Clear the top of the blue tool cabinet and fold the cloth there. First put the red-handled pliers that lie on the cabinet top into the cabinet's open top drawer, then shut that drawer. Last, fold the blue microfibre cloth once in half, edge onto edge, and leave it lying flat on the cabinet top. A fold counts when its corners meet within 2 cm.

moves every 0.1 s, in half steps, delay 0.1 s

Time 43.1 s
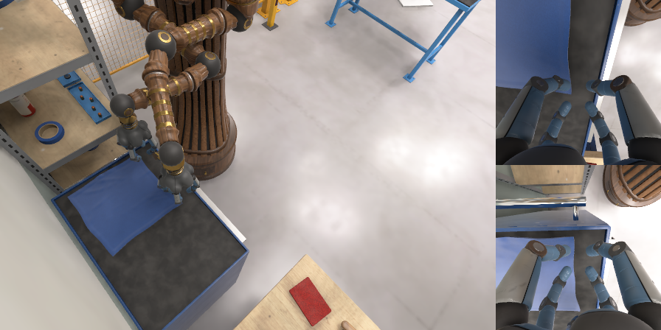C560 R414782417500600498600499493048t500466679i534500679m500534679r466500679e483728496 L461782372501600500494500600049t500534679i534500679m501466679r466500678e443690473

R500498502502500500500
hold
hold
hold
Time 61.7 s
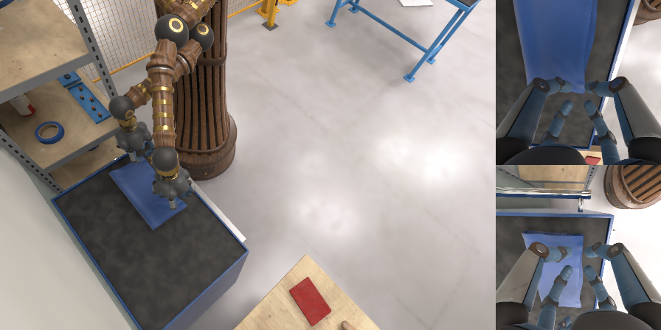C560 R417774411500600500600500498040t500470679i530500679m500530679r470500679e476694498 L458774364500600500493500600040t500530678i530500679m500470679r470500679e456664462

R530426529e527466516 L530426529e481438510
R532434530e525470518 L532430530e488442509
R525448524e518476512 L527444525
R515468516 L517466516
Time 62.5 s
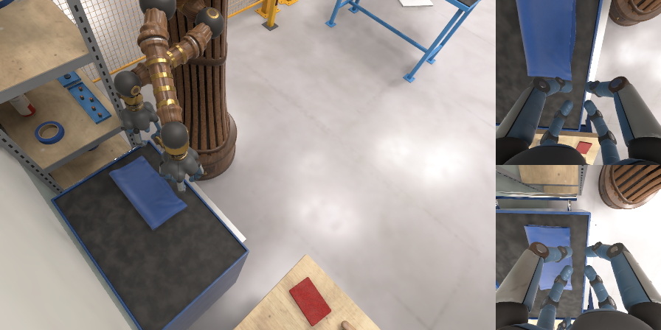C560 R425755418500600500600500498040t500470679i530500679m500530679r470500679e484685504 L466755371500600500493500600040t500530678i530500679m500470679r470500679e448645467

hold
hold
hold
hold
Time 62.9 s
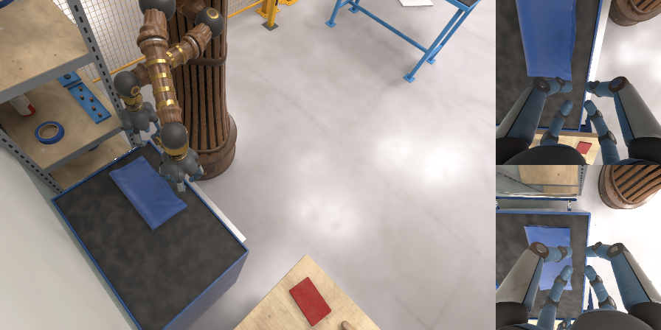C560 R425755418500600500600500498040t500470679i530500679m500530679r470500679e484685504 L466755371500600500493500600040t500530678i530500679m500470679r470500679e447645467

R500500502
hold
hold
hold
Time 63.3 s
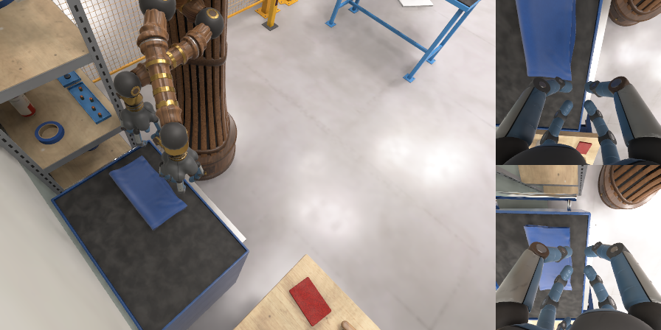C560 R425755418500600500600500498040t500470679i530500679m500530679r470500679e484685504 L466755371500600500493500600040t500530678i530500679m500470679r470500679e448645467

hold
hold
hold
hold
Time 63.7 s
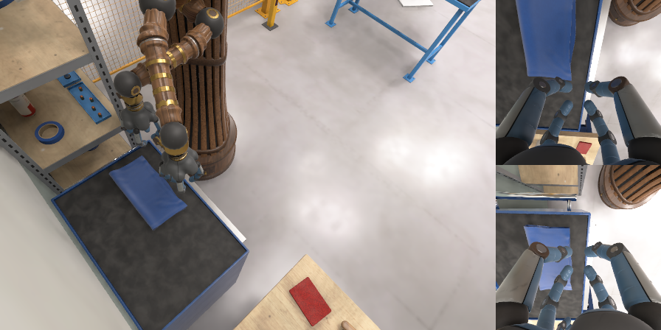C560 R425755418500600500600500498040t500470679i530500679m500530679r470500679e484685504 L466755371500600500493500600040t500530678i530500679m500470679r470500679e448645467

hold
hold
hold
hold
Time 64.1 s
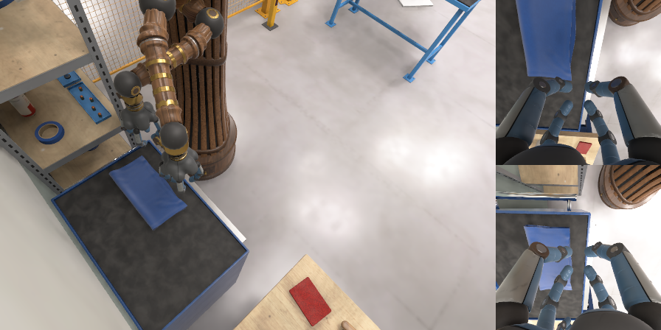C560 R425755418500600500600500498040t500470679i530500679m500530679r470500679e484685504 L466755371500600500493500600040t500530678i530500679m500470679r470500679e448645467

done
